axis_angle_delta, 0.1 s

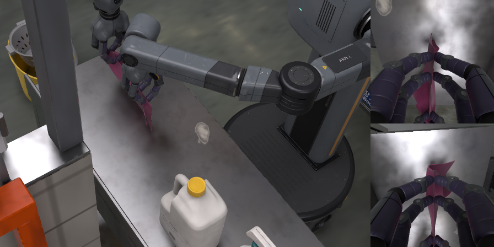R 644 -318 986, -1 0 -100, -100 3 1, 0, tips 22 -5 177, 22 13 175, -22 11 177, -22 -6 176. L 648 -140 987, 0 0 -100, 100 -2 0, 0, tips 21 10 176, 22 -8 175, -22 -10 176, -22 8 176. Camera 1271 787 2453, -37 -43 -82, -82 58 7

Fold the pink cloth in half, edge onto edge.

right position: 0.0 0.0 0.0; thumb: 0.0 2.8 -1.7; index: 0.0 -3.7 -2.1; middle: 0.0 -3.8 -2.3; ring: 0.0 3.7 -2.4
left position: 0.0 0.0 0.0; gripper: 0.0; thumb: 0.1 -2.7 -1.5; index: 0.0 3.5 -2.1; middle: 0.0 3.6 -2.1; ring: 0.0 -3.7 -2.3
